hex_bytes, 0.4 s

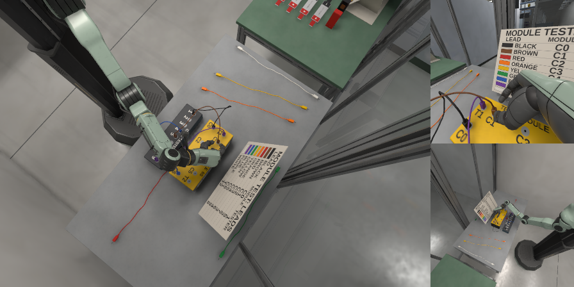R 9 1143 252, 25 78 57, 92 0 -40, 12, tips 20 35 148, 23 78 150, 8 53 79, -13 50 71. Base. Camera 1289, 0 98 22, 100 0 0

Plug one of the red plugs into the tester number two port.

81A803781800800800E757FF80C8007F67F38048007F78508017F7839800800800
